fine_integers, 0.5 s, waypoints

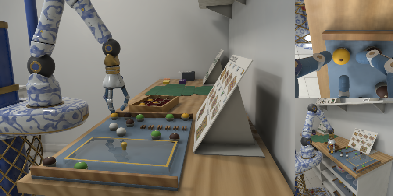R 375 17 57, 0 0 -100, 85 -52 0, 42, tips 0 -29 147, 25 15 146, -25 15 147. Base. Camera 729 -1019 307, -20 96 -19, 98 19 -4
37467,1707,5717,-27397,-15358,-21,4249,0,-2948,14671,2518,1462,14615,-2511,1478,14653,0,0,0

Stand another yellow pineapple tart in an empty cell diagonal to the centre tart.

37055,1743,4854,-27399,-15388,-32,4275,0,-2985,14668,2523,1474,14610,-2517,1490,14648,10,-27,0
